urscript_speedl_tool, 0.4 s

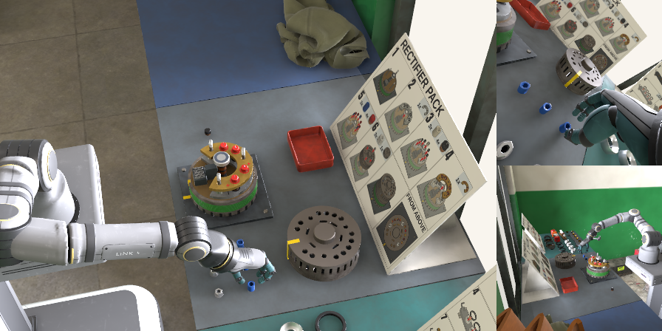R -20 1238 760, 0 100 1, 98 0 20, 24, tips 13 21 105, 20 58 105, 5 58 105. Base. Camera 1279, -2 76 65, 100 2 0

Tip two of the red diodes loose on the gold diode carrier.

speedl(in_tool([0.006, 0.000, -0.013, 0.00, 0.00, -0.03]), a=5)
rq_move(175)
set_thumb([0.000, -0.003, 0.000])
set_index([0.000, 0.000, 0.000])
set_middle([0.000, 0.002, 0.000])
set_base([0.000, 0.000, 0.000])
